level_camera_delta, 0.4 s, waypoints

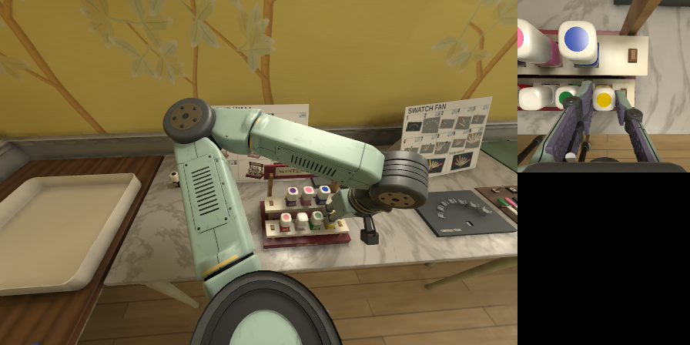R 215 433 254, 0 95 31, 100 -2 7, 28. Base. Camera 547, 0 72 70, 100 0 0

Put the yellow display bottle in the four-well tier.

R500503500500500500472
